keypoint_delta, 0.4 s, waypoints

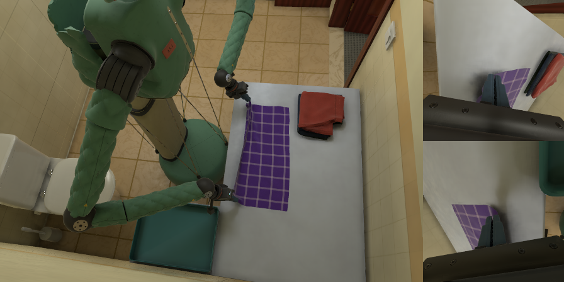R -59 1498 322, 58 81 -8, -80 59 12, 2. L 25 1500 861, 57 81 -13, 80 -59 -10, 2. Base. Camera 1547, -10 92 38, 99 11 0

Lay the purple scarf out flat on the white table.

R485520503493504499500498497 L478517502495505501502499500 B500500500
